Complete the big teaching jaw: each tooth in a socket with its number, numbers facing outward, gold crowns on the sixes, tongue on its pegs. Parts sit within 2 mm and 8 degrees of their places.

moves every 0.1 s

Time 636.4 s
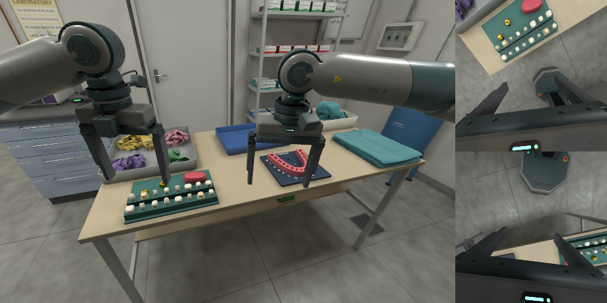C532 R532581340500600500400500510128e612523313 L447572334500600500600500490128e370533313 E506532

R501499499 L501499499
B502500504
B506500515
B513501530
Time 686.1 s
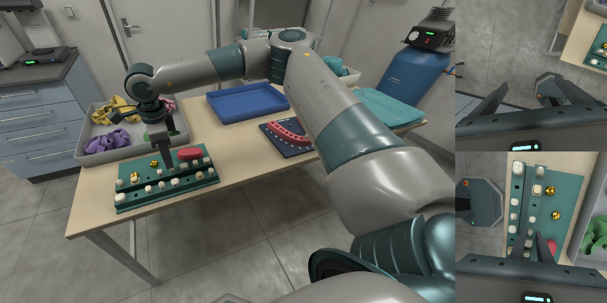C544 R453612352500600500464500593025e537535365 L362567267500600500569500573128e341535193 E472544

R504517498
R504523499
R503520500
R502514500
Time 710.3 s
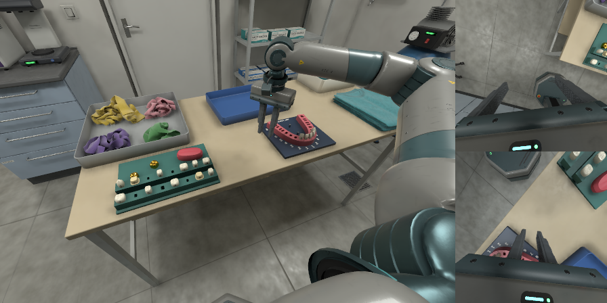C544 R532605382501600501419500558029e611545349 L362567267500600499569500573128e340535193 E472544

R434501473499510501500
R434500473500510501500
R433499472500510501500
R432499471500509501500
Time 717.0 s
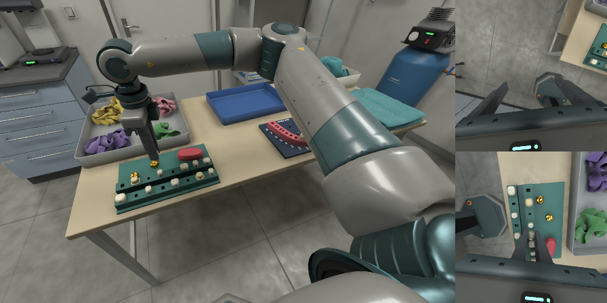C544 R449600350499600500487500599018e533532364 L362568267500600500569500573128e341535193 E472544

R571499526500511499500e568502507
R571499526499511499500e567503503
R570500525499511499500
R569500524500511500500
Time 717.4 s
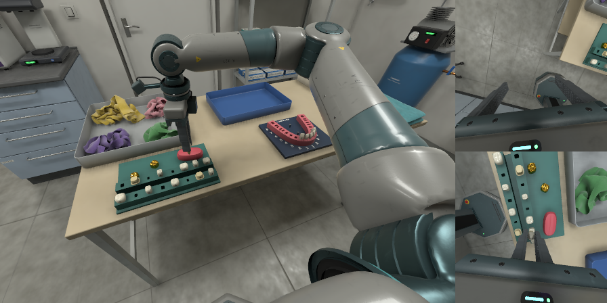C544 R472599358500600500499500600018e557532365 L362567267500600500569500573128e340535193 E472544

R569500523500511500500
R569499524500511499500
R569499526500511499500
R569499527500511499500e562506483
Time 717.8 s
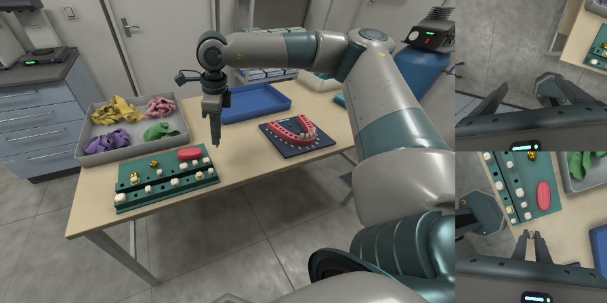C544 R494599367500600500512500599018e580535362 L362567267500600500569500573128e340535193 E472544

R570499528500511500500e560507480
R570499526500511499500e557507478
R570499525500511499500e554508476
R569499524500511499500
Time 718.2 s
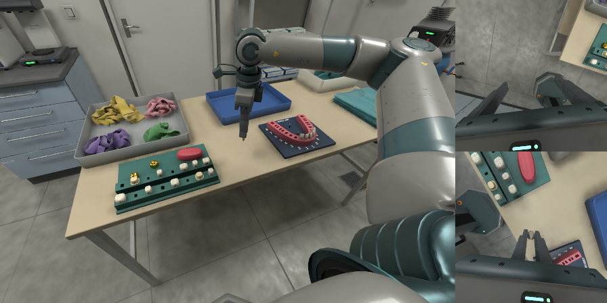C544 R517600376500600500525500597018e600538355 L362567267500600500569500573128e340535193 E472544

R569498523500511500500
R569499523500511500500
R568500523501511500500
R568501524501511499500
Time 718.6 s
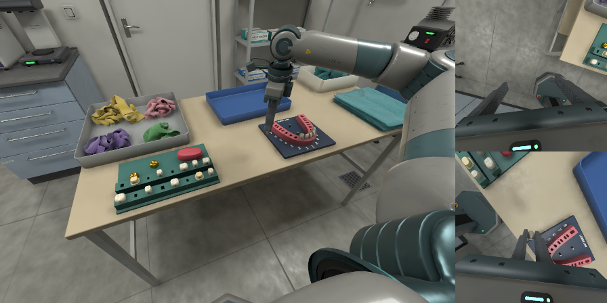C544 R540599384499600500537501593018e616542345 L362567267500600500569500573128e340535193 E472544

R566501524500511499500
R563503525500510499500
R558506524500510499500e520505482
R547511518501508499500
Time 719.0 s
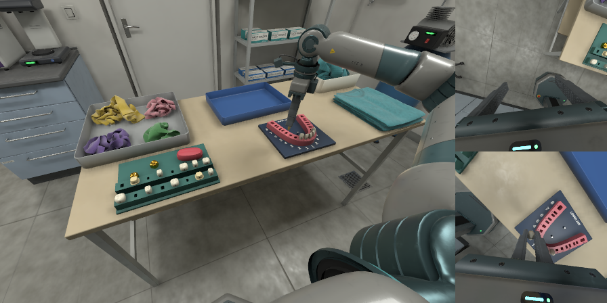C544 R559600391499600499547501588018e625545338 L362567267500600500569500573128e340535193 E472544

R534515512501506499500
R519516505501504499500
R509515502
R502513500
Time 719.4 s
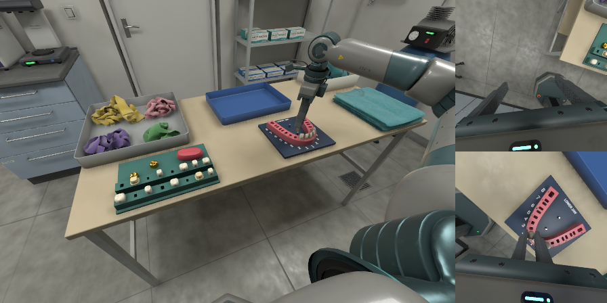C544 R570606395500600500553500585018e629547334 L362567267500600500569500573128e340535193 E472544

R500512500
R500509499
R500507499
R500504499
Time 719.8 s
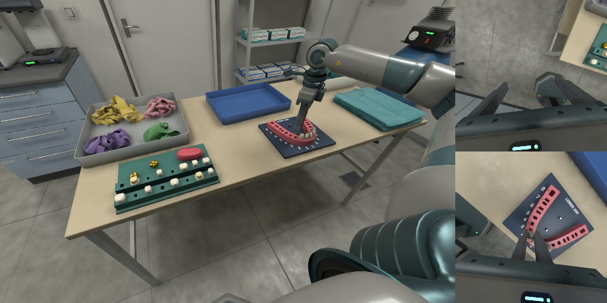C544 R570609396500600500553500585018e629548334 L362567267500600499569500573128e340535193 E472544

R500503499
hold
hold
hold
hold
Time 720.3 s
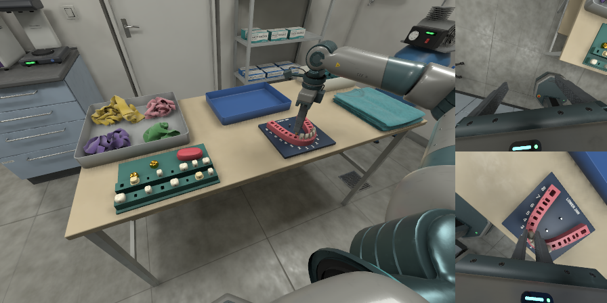C544 R570611396500600500553500585018e629548334 L362567267500600499569500573128e340535193 E472544

hold
hold
R499499498
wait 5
R500501499
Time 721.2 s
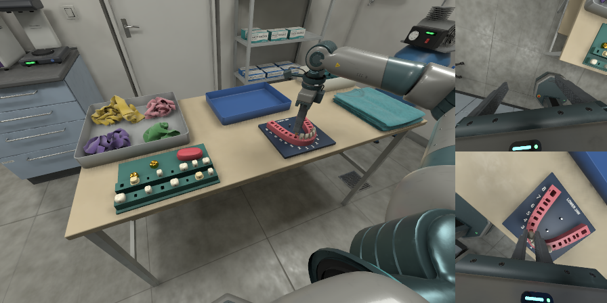C544 R569611395500600500553500585018e629548334 L362567267500600499569500573128e340535193 E472544

R500503499
R500505499
R500505499
R500506499
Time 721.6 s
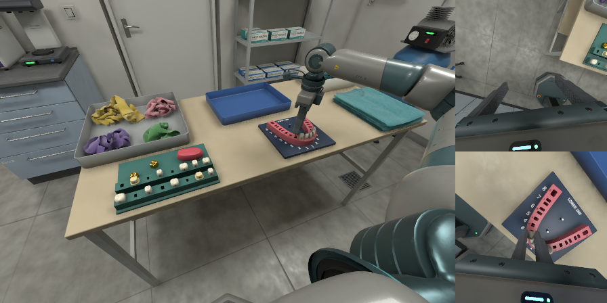C544 R569612395500600500553500585018e629548334 L362567267500600499569500573128e340535193 E472544

R500506498
R500507498
R500506499
R500506499
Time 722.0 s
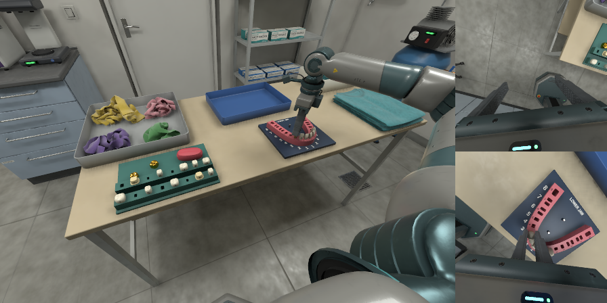C544 R569615395500600500553500585018e629549334 L362567267500600499569500573128e340535193 E472544

R500506499
R499506499
R499507498
R498507498
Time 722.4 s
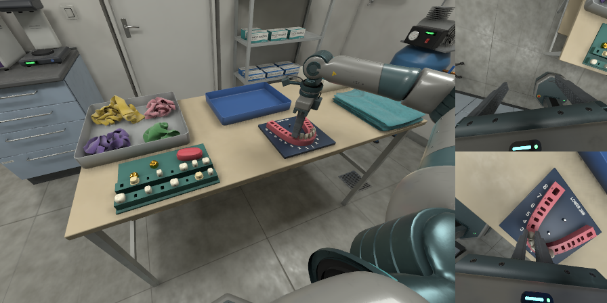C544 R569617395501600500553499585018e629550334 L362567267500600500569500573128e340535193 E472544

R498507498
R498506498
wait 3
R500499499500500500500
hold
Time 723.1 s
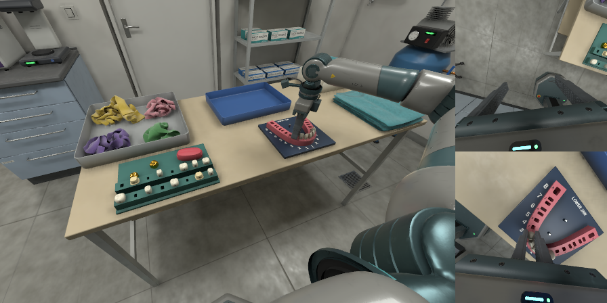C544 R570619395501600500553499585018e629550334 L362567267500600499569500573128e340535193 E472544

hold
hold
R500499499
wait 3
R500499499500500500515
R500499499500500500508
hold
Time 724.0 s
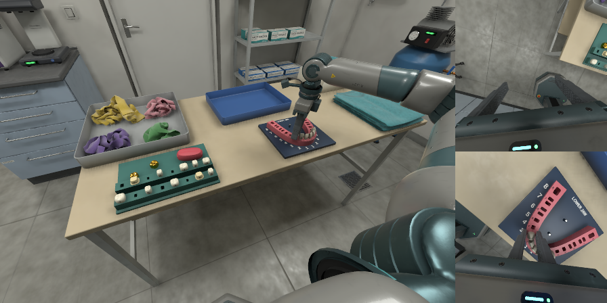C544 R570619395501600500553499585026e629550334 L362567267500600499569500573128e340535193 E472544

hold
R500498499
R500493499500500501500
R499487498500499501500
R497476497500497501500
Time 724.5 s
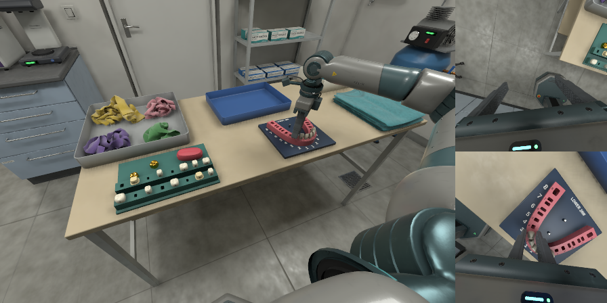C544 R569616395500600500553500585026e629550334 L362567267500600499569500573128e340535193 E472544

R493469494500494501500
R480469487500490500500
R466474480500487500503
R453482472499484499500
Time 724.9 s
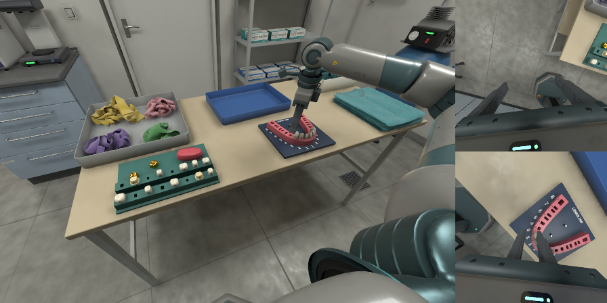C544 R564608392500600500545500590029e628548335 L362567267500600499569500573128e340535193 E472544

R445488468499483500500
R441494465500482500500e474489522
R439498463500482500500
R439500463500481500500
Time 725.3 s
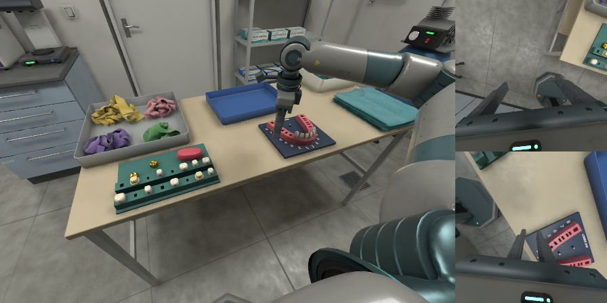C544 R542605380501600501523499597029e620544342 L362567267500600499569500573128e340535193 E472544

R439501463499481501500
R440502463499481501500
R440501464499482501500e456490527
R439499465500482501500
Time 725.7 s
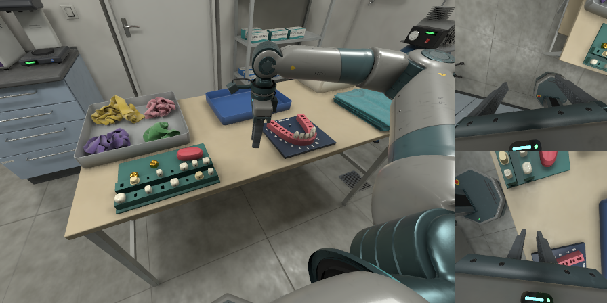C544 R522606368500600500501500600029e607542351 L362567267500600499569500573128e340535193 E472544

R438498465500482500500
R438499465500481500500
R438501465499481500500
R443504467499483501500e440496520
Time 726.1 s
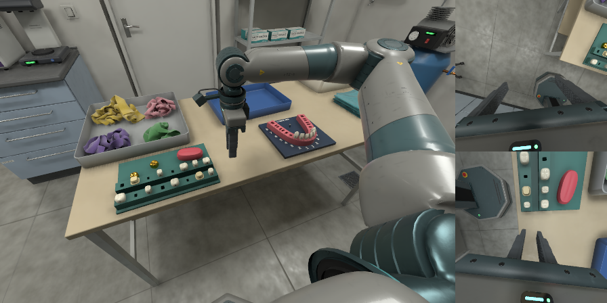C544 R504606358501600501483500598029e588539360 L362567267500600499569500573128e340535193 E472544

R449506470499484501500e446498516
R461509476500487501500e457500511
R473511483500490501500
R485510490
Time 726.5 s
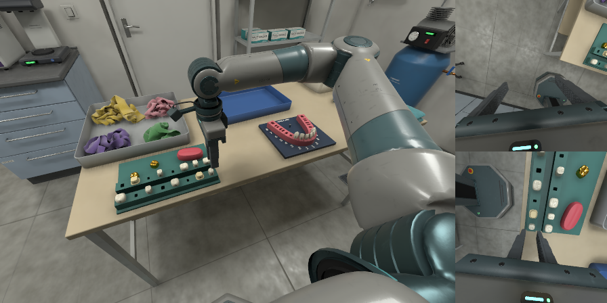C544 R488609350501600500466500594029e572538365 L362568267500600500569500573128e340535193 E472544

R494509496
R499508499
R500507499
R500505499
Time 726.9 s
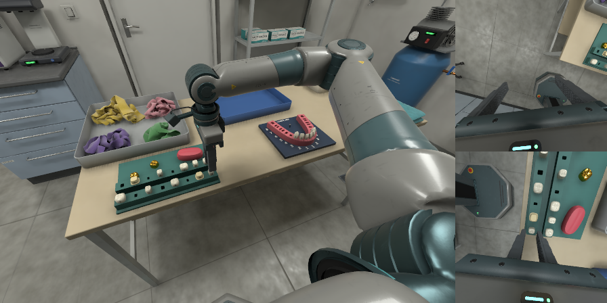C544 R487612349500600500465500594029e570540365 L362567267500600500569500573128e340535193 E472544

hold
R501501500
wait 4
R502500500
hold
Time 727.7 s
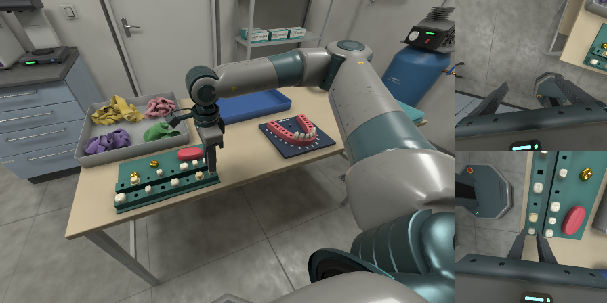C544 R487612349500600500465500594029e570541365 L362567267500600500569500573128e340535193 E472544

hold
hold
R502503501500499500500
R503509502
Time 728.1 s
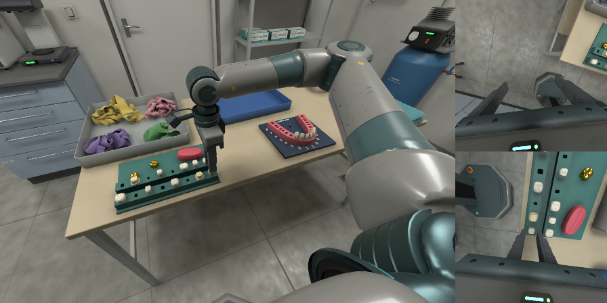C544 R487613349500600500465500594029e570541365 L362567267500600500569500573128e340535193 E472544

R503517502
R503522501
R502520500
R502514499
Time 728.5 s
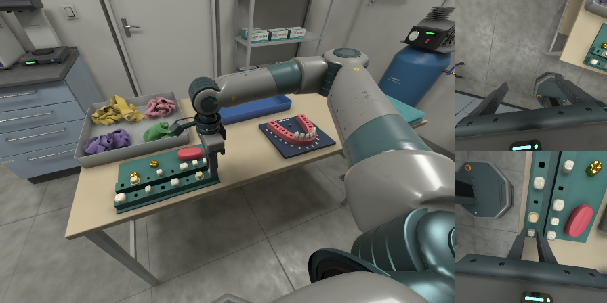C544 R488620350500600500464500593029e571545366 L362567267500600500569500573128e340535193 E472544

hold
hold
hold
R501500499500500500471
hold
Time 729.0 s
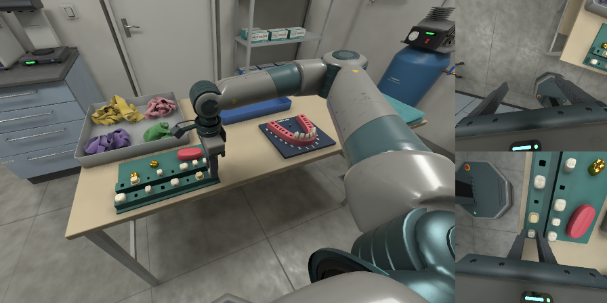C544 R488621350500600500464500593029e571546366 L362567267500600500569500573128e340535193 E472544

hold
hold
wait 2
R502491500
R502482499500499500500
